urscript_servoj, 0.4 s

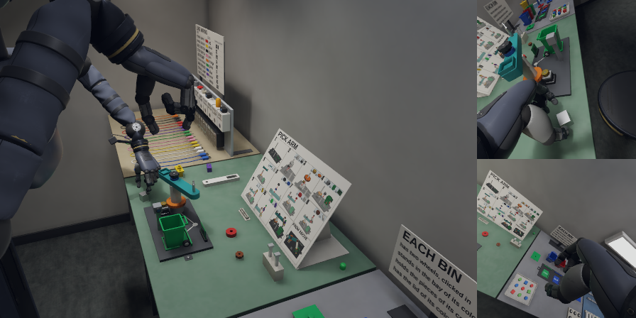R joints 94 69 -44 119 92 -103 37, 420 -301 557, 0 0 -100, 98 19 0, 23, tips 14 21 124, 15 74 125, 6 43 74, -10 40 66, -21 39 59. L joints 22 83 -73 107 123 -25 -69, 296 326 55, -17 -12 -98, -57 82 0, 29, tips 15 -16 125, 15 -77 125, 6 -44 74, -10 -40 66, -21 -39 59. Torso joints 819. Base. Camera 426 -872 788, 17 87 -47, 98 -18 1
servoj([1.6328, 1.2116, -0.7671, 2.0783, 1.6095, -1.8038, 0.6490]) # right
rq_move(195) # right
set_thumb([0.014, 0.021, 0.124]) # right
set_index([0.015, 0.074, 0.125]) # right
set_middle([0.006, 0.043, 0.074]) # right
set_ring([-0.010, 0.040, 0.066]) # right
set_little([-0.021, 0.039, 0.059]) # right
servoj([0.3769, 1.4512, -1.2695, 1.8754, 2.1435, -0.4315, -1.2042]) # left
rq_move(177) # left
set_thumb([0.015, -0.016, 0.125]) # left
set_index([0.015, -0.077, 0.125]) # left
set_middle([0.006, -0.044, 0.074]) # left
set_ring([-0.010, -0.040, 0.066]) # left
set_little([-0.021, -0.039, 0.059]) # left
set_torso([0.819])
set_base([0.000, 0.000, 0.0000])

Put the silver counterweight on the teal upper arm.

servoj([1.6346, 1.2110, -0.7665, 2.0760, 1.6104, -1.8056, 0.6477]) # right
rq_move(193) # right
set_thumb([0.015, 0.021, 0.124]) # right
set_index([0.015, 0.073, 0.125]) # right
set_middle([0.006, 0.044, 0.073]) # right
servoj([0.4140, 1.3930, -1.3522, 1.7987, 2.2104, -0.4081, -1.3003]) # left
set_torso([0.818])
set_base([0.000, 0.000, -0.0002])
